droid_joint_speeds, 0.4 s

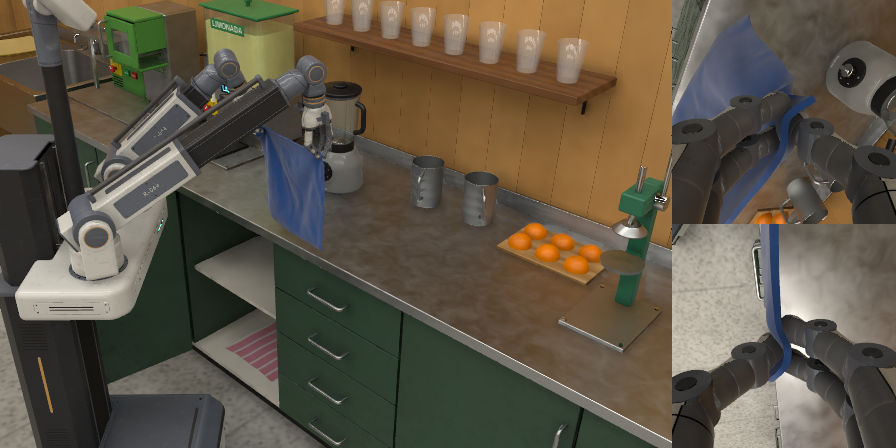R joints -23 118 266 2 -112 -21, 631 83 1243, 9 7 -99, 71 70 11, 0, tips 0 -7 146, 12 4 148, -12 4 147. L joints 5 133 19 -19 -112 -124, 443 277 1242, 29 32 -90, 26 88 40, 0, tips 0 6 146, 12 -4 147, -12 -5 147. Torso joints 655. Camera 628 -1809 2073, 2 87 -49, 100 -2 1

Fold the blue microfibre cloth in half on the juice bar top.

[0.00, 0.00, 0.000, 0.00, 0.00, 0.00, 1.00, 0.000, 0.000, 0.000, 0.000, 0.000, 0.000, 0.000, 0.000, 0.000, 0.09, 0.02, -0.006, 0.17, 0.02, 0.43, 1.00, 0.000, 0.000, 0.000, 0.000, 0.000, 0.000, 0.000, 0.000, 0.000, 0.000]
